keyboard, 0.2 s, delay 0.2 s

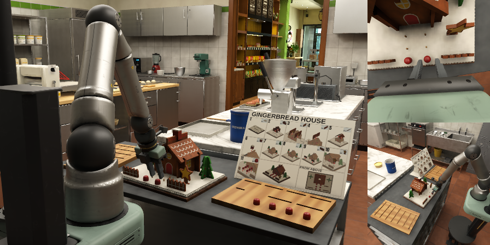R -96 457 1265, 21 94 28, 81 0 -59, 32. Base. Camera 525, 0 20 98, 100 -1 0

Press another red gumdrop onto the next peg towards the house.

> d36 r22 s20 z4
